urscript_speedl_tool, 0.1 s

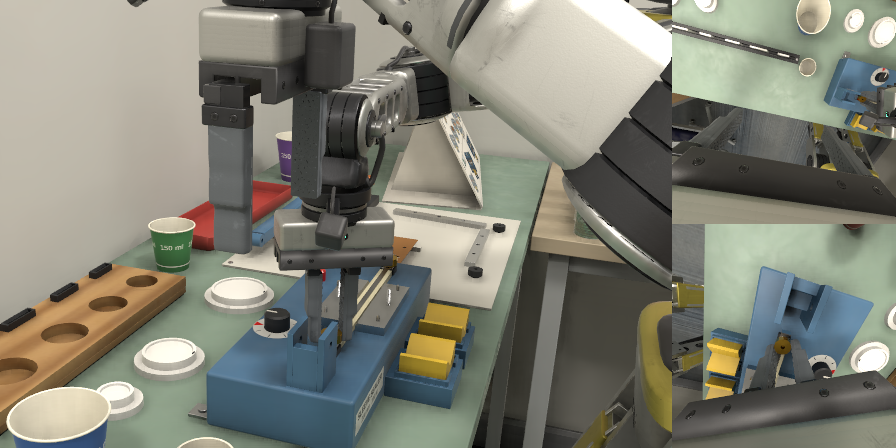R 8 355 723, 1 100 0, -98 0 -20, 21. L -34 148 477, 0 100 0, 31 0 95, 110. Base. Camera 1261, 1 32 95, 100 -4 0

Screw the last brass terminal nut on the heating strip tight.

speedl(in_tool([-0.002, -0.009, 0.000, 0.00, 0.00, 1.28]), a=5) # right
rq_move(213) # right
speedl(in_tool([0.000, 0.000, 0.000, 0.00, 0.00, 0.00]), a=5) # left
rq_move(0) # left
set_base([0.000, 0.000, 0.00])
